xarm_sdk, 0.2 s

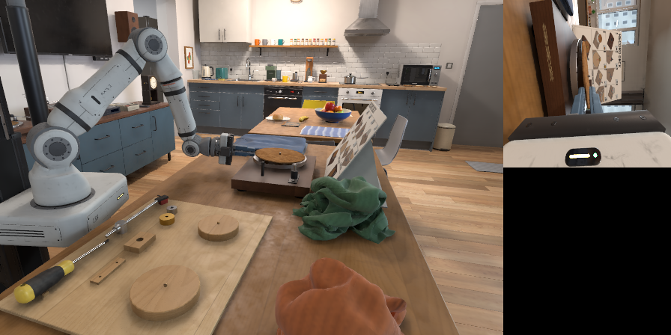R 600 302 83, 100 0 -8, 8 0 100, 8. Base. Camera 649 -790 401, -4 94 -33, 100 5 2
arm.set_servo_cartesian([600.0, 302.2, 82.5, 94.7, 0.2, 90.0])
arm.set_gripper_position(63)
base.move(0.0, 0.0, 0.0)

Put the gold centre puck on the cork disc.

arm.set_servo_cartesian([591.5, 301.9, 82.3, 94.7, 0.3, 90.0])
arm.set_gripper_position(70)
